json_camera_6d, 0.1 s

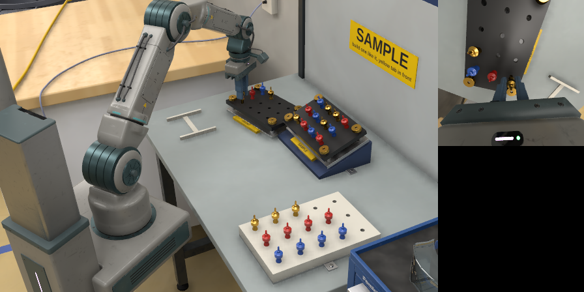R 74 -167 1878, 7 83 55, -55 49 -67, 18. Base. Camera 1782, -7 -83 -55
{"arm": {"position": [0.074, -0.167, 1.878], "rotation": [0.829, 0.258, -0.496, -0.554, 0.492, -0.671], "gripper": 0.018}, "base": [0.000, 0.000, 0.000]}

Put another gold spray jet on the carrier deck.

{"arm": {"position": [0.075, -0.157, 1.886], "rotation": [0.829, 0.258, -0.496, -0.554, 0.492, -0.671], "gripper": 0.000}, "base": [0.000, 0.000, 0.000]}
